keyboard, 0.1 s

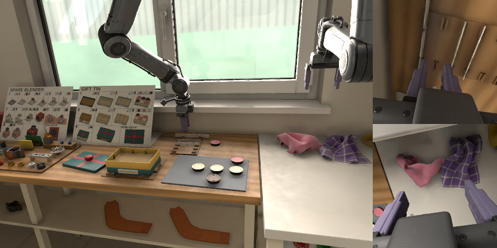R 503 214 972, 4 98 17, 97 0 -23, 94. L -28 409 1142, 4 99 16, -22 17 -96, 26. Base. Camera 488, -2 33 94, 100 6 0

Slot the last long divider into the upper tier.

L> d5 f6 w6
